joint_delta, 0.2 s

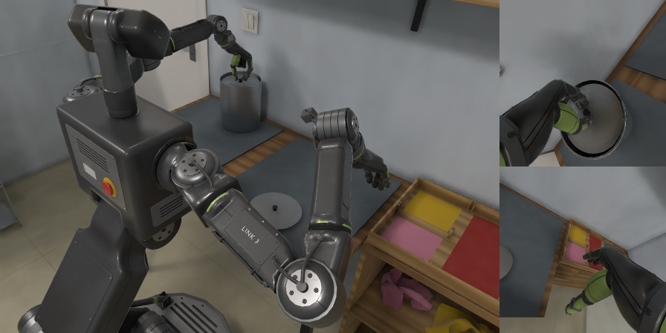R joints 111 105 -76 132 -96 92 -138, 311 -428 1070, 0 0 -100, 96 -29 0, 96, tips 15 -12 123, 21 106 124, 4 106 125, -13 107 122, -28 104 102. L joints 97 29 -87 40 97 -67 -12, 688 266 1018, -8 1 -100, -92 38 8, 21, tips 15 -28 124, 24 -64 126, 6 -64 125, -10 -41 64, -22 -39 59. Torso joints 381. Base. Camera -352 -688 1611, 61 53 -59, 66 -75 2

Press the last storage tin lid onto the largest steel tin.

L501497501494500498497499t500499500i500500500m500500500r500500501l501500500 B500500500
